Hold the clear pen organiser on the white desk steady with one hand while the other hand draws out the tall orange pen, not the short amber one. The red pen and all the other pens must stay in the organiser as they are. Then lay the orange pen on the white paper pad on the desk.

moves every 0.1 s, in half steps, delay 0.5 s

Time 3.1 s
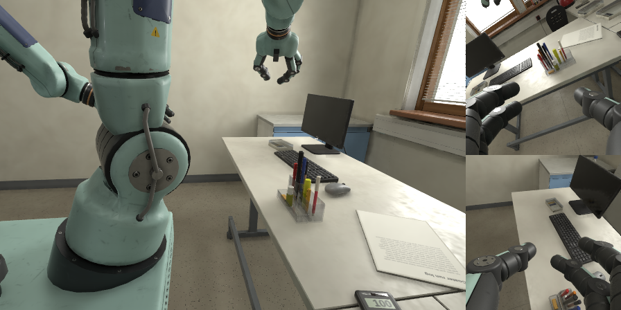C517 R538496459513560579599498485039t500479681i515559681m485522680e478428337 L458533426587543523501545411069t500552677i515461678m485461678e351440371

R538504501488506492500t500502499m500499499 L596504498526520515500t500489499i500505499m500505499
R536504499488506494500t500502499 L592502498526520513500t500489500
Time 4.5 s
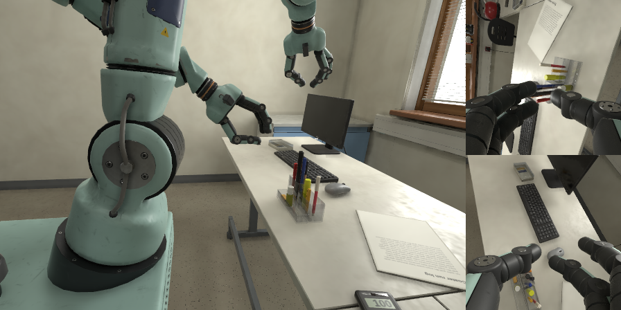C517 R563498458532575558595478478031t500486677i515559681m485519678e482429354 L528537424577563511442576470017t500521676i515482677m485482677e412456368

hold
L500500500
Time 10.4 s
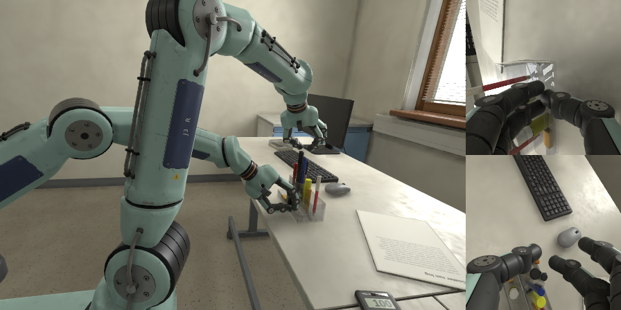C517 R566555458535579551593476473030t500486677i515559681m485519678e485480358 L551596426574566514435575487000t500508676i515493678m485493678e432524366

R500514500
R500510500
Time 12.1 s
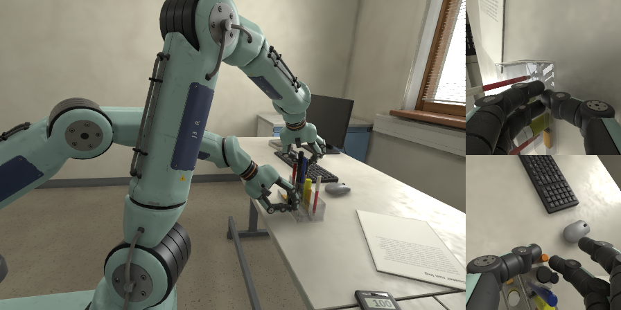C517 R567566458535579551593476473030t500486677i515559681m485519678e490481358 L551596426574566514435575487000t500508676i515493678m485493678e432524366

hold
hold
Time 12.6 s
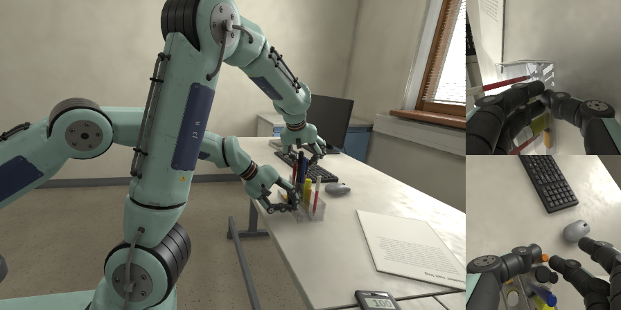C517 R567566458535579551593476473030t500486677i515559681m485519678e490481358 L551596426574566514435575487000t500508676i515493678m485493678e432524366

hold
Lt500499500i500505498m500505498
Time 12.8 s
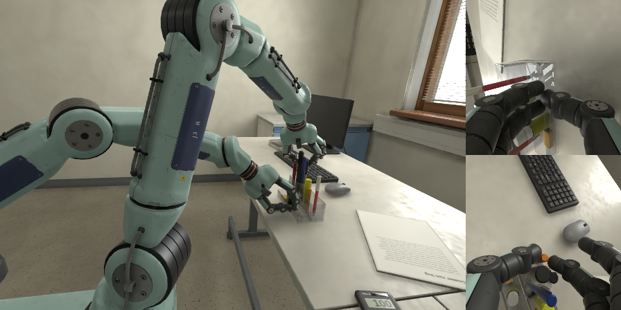C517 R567566458535579551593476473029t500486677i515559681m485516678e490481358 L551596426574566514435575487000t500508676i515493678m485493678e432524366

Rm500498499
hold
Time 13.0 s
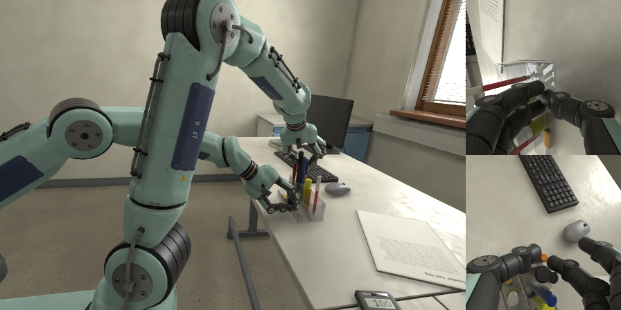C517 R567566458535579551593476473029t500486677i515559681m485516677e490481358 L551596426574566514435575487000t500508676i515493678m485493678e432524366

hold
Rt500507497m500495498
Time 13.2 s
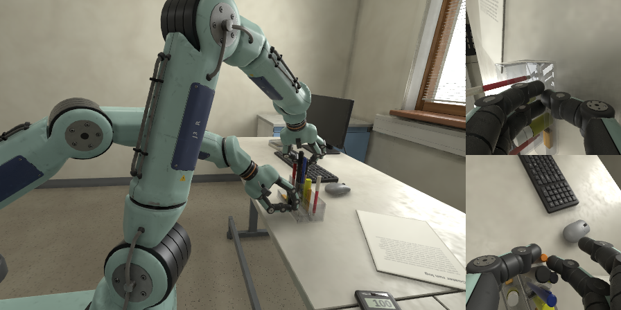C517 R567566458535579551593476473029t500486677i515559681m485515678e490481358 L551596426574566514435575487000t500508676i515493678m485493678e432524366

hold
hold
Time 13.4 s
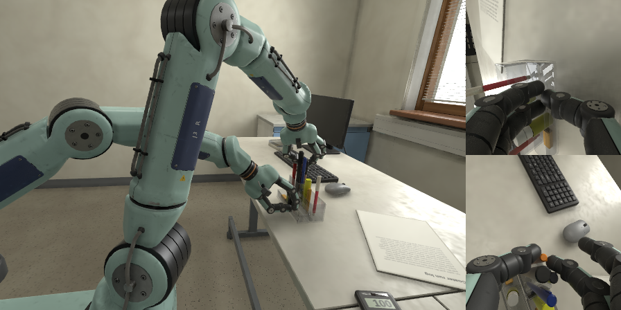C517 R567566458535579551593476473029t500486677i515559681m485515678e490481358 L551596426574566514435575487000t500508676i515493678m485493678e432524366

Rt500504498
hold
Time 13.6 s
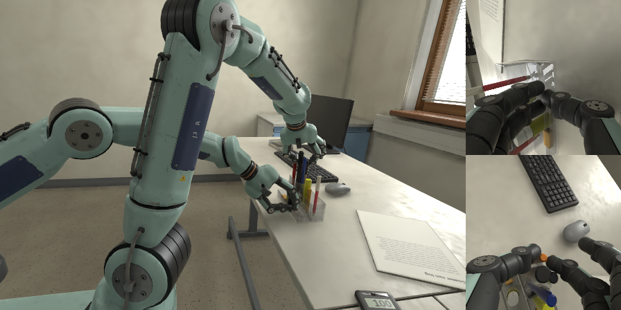C517 R567566458535579551593476473029t500485677i515559681m485515677e490481358 L551596426574566514435575487000t500508676i515493678m485493678e432524366

Rt500503499
hold
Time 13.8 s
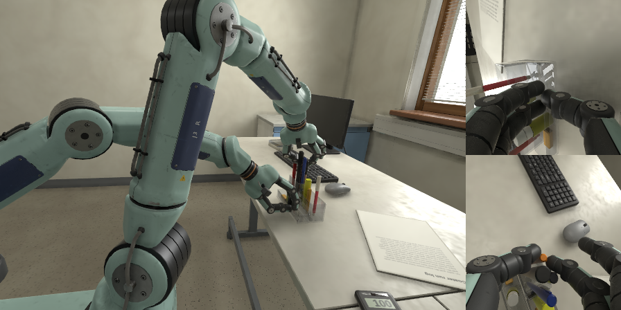C517 R567566458535579551593476473027t500487676i515559681m485514677e490481358 L551596426574566514435575487000t500508676i515493678m485493678e432524366

hold
hold
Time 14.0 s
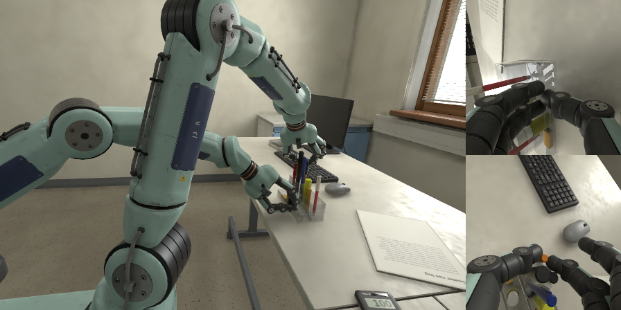C517 R567566458535579551593476473027t500488676i515559681m485515677e490481358 L551596426574566514435575487000t500508676i515493678m485493678e432524366

R500498500498500500500
R500496500496500498500
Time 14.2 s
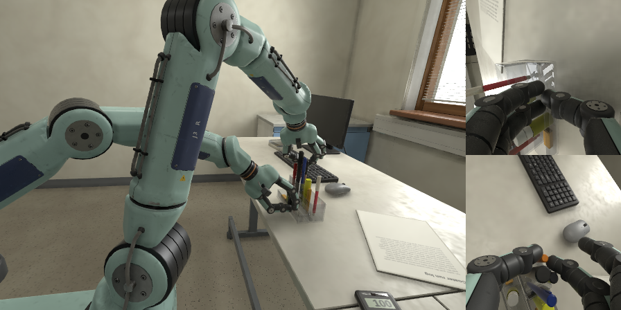C517 R567566458535579551593476473027t500488675i515559681m485515677e490481358 L551596426574566514435575487000t500508676i515493678m485493678e432524366

R500492502494500496500
R500490500492500496500
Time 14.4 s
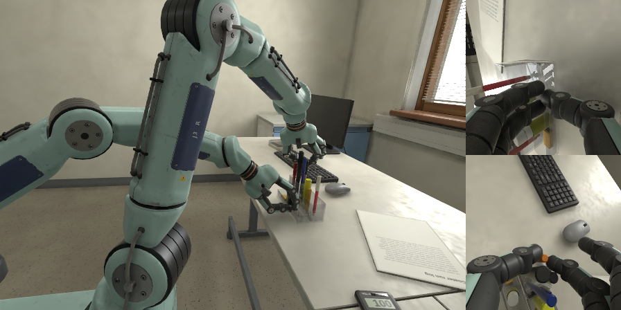C517 R567566458535579551593476473027t500488676i515559681m485515677e490481358 L551596426574566514435575487000t500508676i515493678m485493678e432524366

R500486502494500496500
R500480502494500496500
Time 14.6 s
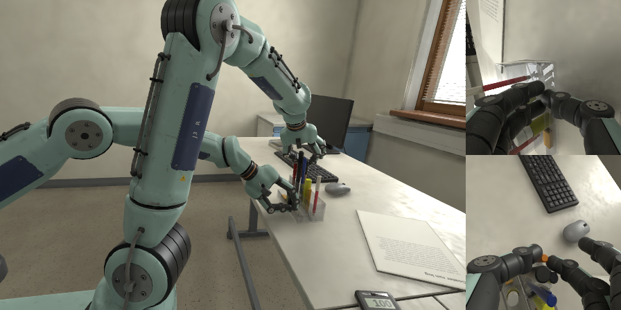C517 R567566458535579551593476473027t500488676i515559681m485515677e490481358 L551596426574566514435575487000t500508676i515493678m485493678e432524366

R500472502496500496500
R500464500
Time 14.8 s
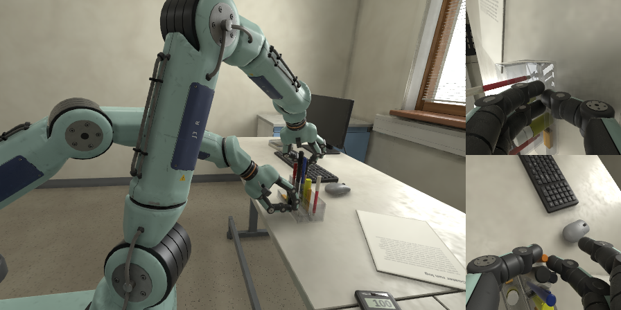C517 R567566458536579550593475473027t500488676i515559681m485515677e489481359 L551596426574566514435575487000t500508676i515493678m485493678e432524366

R500454500
R500448500
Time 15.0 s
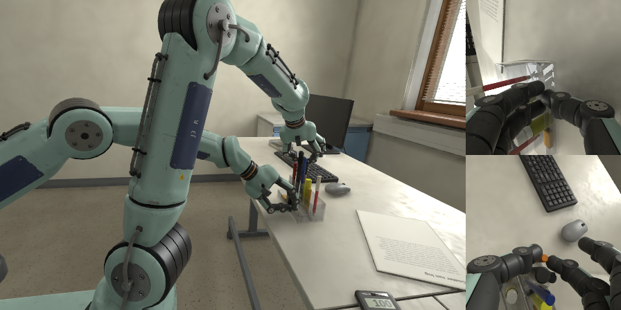C517 R567564458537580547592472474027t500488676i515559681m485515677e487481360 L551596426574566514435575487000t500508676i515493678m485493678e432524366

R502442500
R502438502
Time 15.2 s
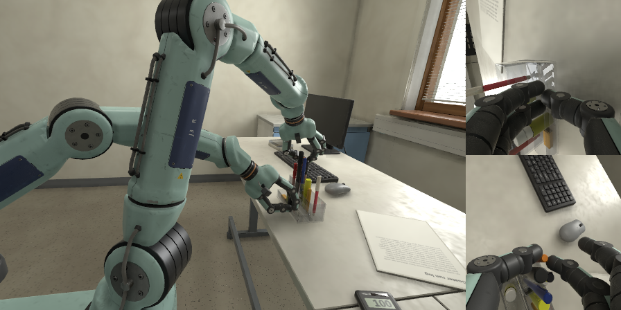C517 R567561458538580546592471474027t500488676i515559681m485515677e486480361 L551596426574566514435575487000t500508676i515493678m485493678e432524366

R502436508e492500506
R502436514
